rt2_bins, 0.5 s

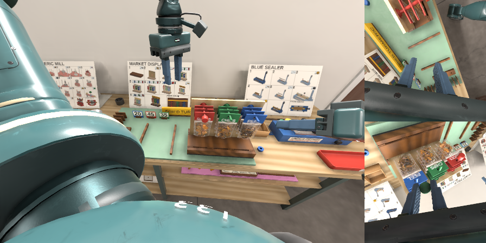R 440 9 276, 25 76 -60, -76 54 36, 21. L 364 338 333, 0 0 -100, -100 3 0, 34. Base. Head 42 41. Camera 92 56 488, 56 50 -66, 67 -75 0

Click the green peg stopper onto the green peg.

0 115 183 95 163 159 105 255 128 128 128 128 128 128 176 128 128 128 128 128
